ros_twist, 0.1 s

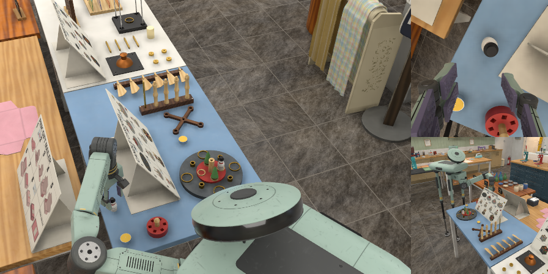R 708 -59 108, -1 0 -100, 1 -100 0, 55. Base. Camera -175 586 1430, 43 -57 -70, -78 -62 2

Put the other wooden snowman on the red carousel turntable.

twist: {linear: {x: 0.034, y: -0.011, z: -0.006}, angular: {x: 0.00, y: 0.00, z: 0.00}}
gripper: {position: 0.055}
cmd_vel: {linear: {x: 0.000, y: 0.000}, angular: {z: 0.00}}
